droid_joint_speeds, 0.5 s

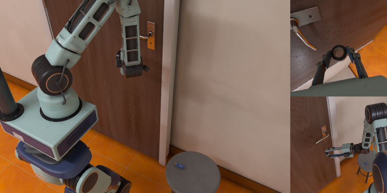R joints 27 41 1 138 -70 -66 -81, 488 41 943, 67 63 -39, -38 -17 -91, 59. Torso joints 379. Camera -448 -639 1702, 64 39 -66, 51 -86 -1

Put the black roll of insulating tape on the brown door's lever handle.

[-0.15, -0.08, 0.25, -0.30, 0.10, 0.06, 0.47, 0.68, 0.000]
